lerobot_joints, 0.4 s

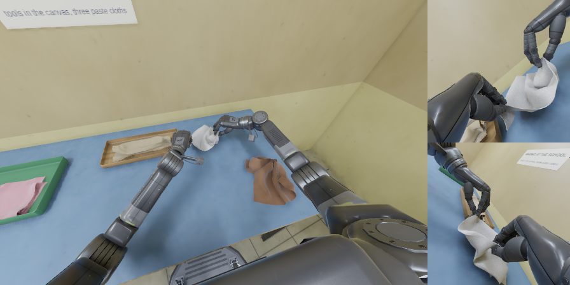R joints 40 32 -26 66 103 -58 -74, 595 -190 90, 29 46 -84, 38 75 54, 0, tips 15 39 126, 21 52 126, 4 52 127, -12 47 121, -27 49 110. L joints 30 7 -45 88 -15 -38 42, 586 -46 83, 57 -22 -79, -74 28 -61, 0, tips 15 -38 125, 22 -48 125, 4 -49 125, -12 -47 121, -27 -49 109. Torso joints 321. Base. Camera 81 -24 611, 65 -19 -74, -27 -96 1
{"right_j1.pos": 39.9, "right_j2.pos": 31.7, "right_j3.pos": -25.7, "right_j4.pos": 65.6, "right_j5.pos": 103.2, "right_j6.pos": -58.1, "right_j7.pos": -73.9, "right_grip.pos": 0, "right_thumb_x.pos": 14.6, "right_thumb_y.pos": 38.8, "right_thumb_z.pos": 125.6, "right_index_x.pos": 21.1, "right_index_y.pos": 52.3, "right_index_z.pos": 125.7, "right_middle_x.pos": 3.9, "right_middle_y.pos": 52.2, "right_middle_z.pos": 127.3, "right_ring_x.pos": -12.3, "right_ring_y.pos": 46.8, "right_ring_z.pos": 121.2, "right_little_x.pos": -27.1, "right_little_y.pos": 48.9, "right_little_z.pos": 109.6, "left_j1.pos": 30.4, "left_j2.pos": 7.2, "left_j3.pos": -45.2, "left_j4.pos": 87.8, "left_j5.pos": -15.5, "left_j6.pos": -37.9, "left_j7.pos": 42.2, "left_grip.pos": 0, "left_thumb_x.pos": 15.0, "left_thumb_y.pos": -38.3, "left_thumb_z.pos": 125.0, "left_index_x.pos": 22.4, "left_index_y.pos": -48.0, "left_index_z.pos": 124.9, "left_middle_x.pos": 4.4, "left_middle_y.pos": -49.1, "left_middle_z.pos": 125.5, "left_ring_x.pos": -12.3, "left_ring_y.pos": -47.0, "left_ring_z.pos": 121.5, "left_little_x.pos": -27.3, "left_little_y.pos": -48.6, "left_little_z.pos": 108.8, "t1.pos": 320.8, "forward.pos": 0.0, "left.pos": 0.0, "turn_left.pos": 0.0}

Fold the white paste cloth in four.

{"right_j1.pos": 35.1, "right_j2.pos": 39.9, "right_j3.pos": -26.0, "right_j4.pos": 84.5, "right_j5.pos": 93.7, "right_j6.pos": -46.2, "right_j7.pos": -48.5, "right_grip.pos": 0, "right_thumb_x.pos": 16.6, "right_thumb_y.pos": 58.3, "right_thumb_z.pos": 118.8, "right_index_x.pos": 20.5, "right_index_y.pos": 43.8, "right_index_z.pos": 122.5, "right_middle_x.pos": 4.7, "right_middle_y.pos": 43.7, "right_middle_z.pos": 123.3, "right_ring_x.pos": -12.2, "right_ring_y.pos": 47.5, "right_ring_z.pos": 122.0, "right_little_x.pos": -27.0, "right_little_y.pos": 48.9, "right_little_z.pos": 109.6, "left_j1.pos": 31.9, "left_j2.pos": 6.0, "left_j3.pos": -43.4, "left_j4.pos": 97.7, "left_j5.pos": -12.5, "left_j6.pos": -52.1, "left_j7.pos": 39.9, "left_grip.pos": 0, "left_thumb_x.pos": 16.6, "left_thumb_y.pos": -56.4, "left_thumb_z.pos": 118.5, "left_index_x.pos": 20.3, "left_index_y.pos": -39.1, "left_index_z.pos": 121.3, "left_middle_x.pos": 4.8, "left_middle_y.pos": -44.8, "left_middle_z.pos": 123.0, "left_ring_x.pos": -12.4, "left_ring_y.pos": -46.9, "left_ring_z.pos": 121.5, "left_little_x.pos": -27.1, "left_little_y.pos": -48.5, "left_little_z.pos": 108.7, "t1.pos": 320.8, "forward.pos": 0.0, "left.pos": 0.1, "turn_left.pos": 0.0}
